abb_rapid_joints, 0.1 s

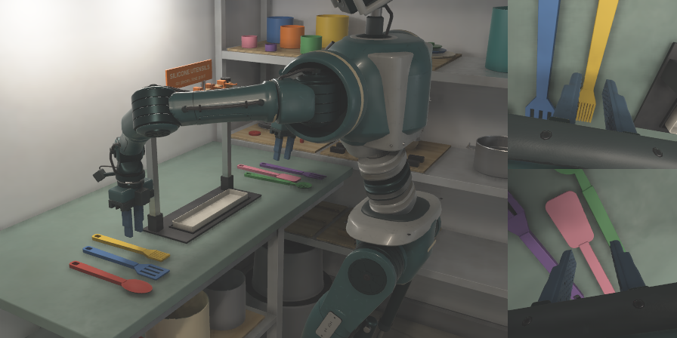R joints 77 67 -100 96 87 -59 -138, 454 -355 80, 10 14 -98, 22 96 16, 41. L joints 89 44 -119 82 93 -59 -141, 506 288 59, 1 0 -100, 2 -100 0, 26. Torso joints 437. Base. Camera -462 1265 694, 50 -80 -33, -84 -54 0
T_ROB_R: MoveAbsJ [76.7,67.3,-100.0,95.7,86.8,-59.5,-138.5], vmax, fine, tool0;
T_ROB_R: g_MoveTo 40.9;
T_ROB_L: MoveAbsJ [88.7,44.0,-119.5,82.3,93.0,-59.0,-140.8], vmax, fine, tool0;
T_ROB_L: g_MoveTo 25.7;
Set_torso [437.4];
Set_base [0.0,0.0,0.0];

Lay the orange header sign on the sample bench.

T_ROB_R: MoveAbsJ [78.9,68.3,-98.5,104.4,84.5,-56.5,-123.0], vmax, fine, tool0;
T_ROB_R: g_MoveTo 70.3;
T_ROB_L: MoveAbsJ [89.7,44.5,-119.0,83.0,93.3,-60.3,-140.9], vmax, fine, tool0;
Set_base [0.0,-0.1,0.0];
